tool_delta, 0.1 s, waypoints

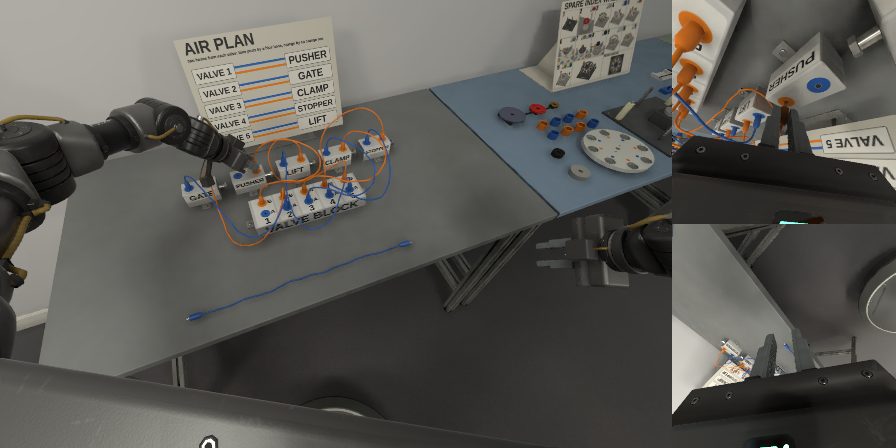R 399 502 296, -22 87 45, -7 45 -89, 22. L -236 593 640, 36 82 45, -78 0 63, 11. Base. Camera 673, 0 81 59, 100 0 0

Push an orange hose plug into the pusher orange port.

R500500500 L507500509500500500489 B500500500
